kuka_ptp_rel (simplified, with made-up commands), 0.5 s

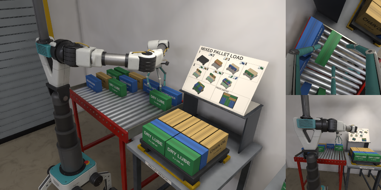R joints 82 59 -82 86 -104 96 35, 554 -380 984, -1 -18 -98, -99 16 -2, 102, tips 0 -57 199, 50 29 199, -50 29 199. Torso joints 422. Base. Camera -617 -1249 1674, 67 58 -46, 65 -76 0

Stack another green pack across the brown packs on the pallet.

PTP_REL {A1 -0.15, A2 0.03, A3 0.05, A4 -0.60, A5 0.12, A6 -0.23, A7 -0.21}
GRIP(102.2)
SET_base({forward 10.7, left 2.7, turn_left 0.07})
